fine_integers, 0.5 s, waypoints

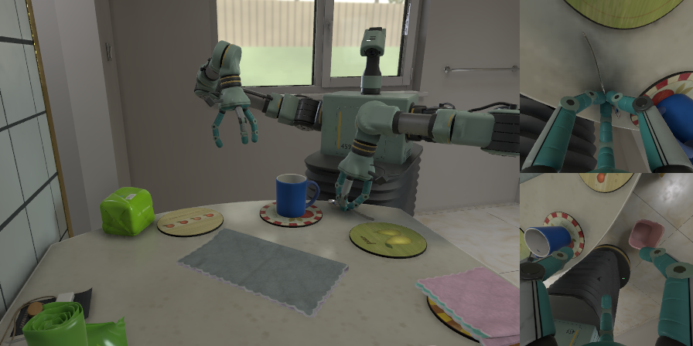R 409 -260 170, 10 23 -97, -63 -74 -23, 105, tips 0 -61 147, 53 30 146, -52 30 147. L 368 52 18, 8 -21 -98, 100 -1 9, 1, tips 0 8 146, 6 -5 144, -8 -5 145. Camera 1248 339 393, -81 -51 -30, -53 85 -1
40950,-26038,16973,-27184,9923,-197,10530,0,-6088,14671,5266,3012,14642,-5223,3033,14678,36813,5189,1757,20953,20508,-1238,95,0,783,14606,641,-506,14421,-788,-518,14485

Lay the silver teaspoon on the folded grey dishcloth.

40937,-26039,16982,-27192,9929,-197,10530,0,-6077,14666,5277,3000,14615,-5310,3096,14670,36794,5260,2934,20954,20509,-1237,0,0,-10,14163,492,40,14262,-366,-39,14183
